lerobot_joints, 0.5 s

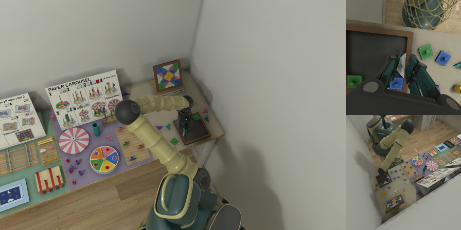R joints 130 -4 -72 135 50 -61 120, 289 -544 859, -18 20 -96, 74 67 0, 23. Torso joints 479. Base. Camera 63 311 2452, 18 -49 -85, -87 -49 10
{"j1.pos": 129.9, "j2.pos": -4.1, "j3.pos": -72.0, "j4.pos": 134.8, "j5.pos": 50.5, "j6.pos": -60.8, "j7.pos": 120.0, "grip.pos": 20, "t1.pos": 479.4, "forward.pos": 0.0, "left.pos": 0.0, "turn_left.pos": 0.0}

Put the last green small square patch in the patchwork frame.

{"j1.pos": 126.7, "j2.pos": -9.9, "j3.pos": -69.2, "j4.pos": 135.5, "j5.pos": 45.2, "j6.pos": -72.2, "j7.pos": 130.1, "grip.pos": 22, "t1.pos": 479.9, "forward.pos": 0.2, "left.pos": 0.0, "turn_left.pos": 0.0}
